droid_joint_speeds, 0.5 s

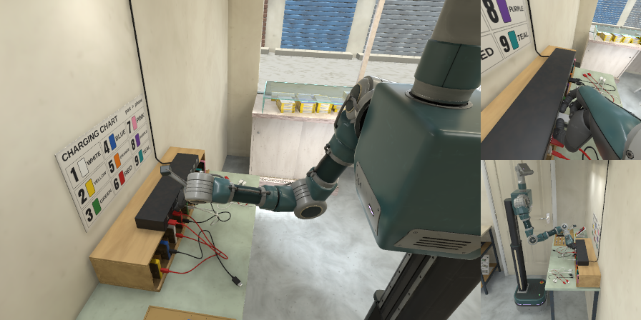R joints 11 12 -16 100 -27 -93 115, 546 -242 130, 51 2 -86, -6 -100 -5, 4, tips 16 33 107, 19 59 108, 7 45 62, -10 43 56, -22 42 51. Torso joints 904. Base. Camera 285 386 731, 8 -84 -54, -99 -12 3

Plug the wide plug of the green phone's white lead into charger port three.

[-0.12, 0.03, -0.01, 0.13, -0.01, -0.02, 0.03, 0.88, -0.002, -0.020, 0.006, -0.002, 0.022, 0.005, 0.000, 0.000, 0.000, 0.000, 0.000, 0.000, 0.000, 0.000, 0.000, 0.000, 0.000, 0.000, 0.002]
